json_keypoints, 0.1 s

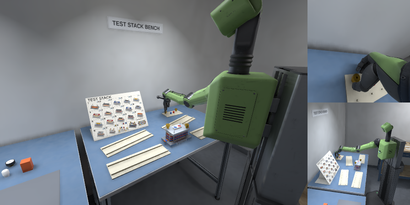R 572 -629 45, 0 -1 -100, 35 -94 1, 37, tips 15 21 125, 24 72 125, 7 73 125, -10 40 66. Base. Camera 78 555 559, 44 -84 -32, -88 -47 1
{"arm": {"points": [571.1, -628.2, 164.6, 561.7, -602.5, 44.3, 581.3, -655.7, 44.8], "thumb": [15.3, 21.0, 124.6], "index": [23.5, 72.4, 125.1], "middle": [6.5, 73.2, 125.0], "ring": [-10.0, 40.1, 65.7]}, "base": [0.0, 0.0, 0.000]}

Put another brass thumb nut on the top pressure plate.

{"arm": {"points": [571.1, -628.5, 154.3, 561.4, -602.6, 34.1, 581.7, -656.0, 34.5], "thumb": [15.5, 21.0, 124.6], "index": [23.3, 72.4, 125.1], "middle": [6.5, 73.0, 124.9], "ring": [-10.0, 40.1, 65.8]}, "base": [-0.1, 0.0, 0.000]}
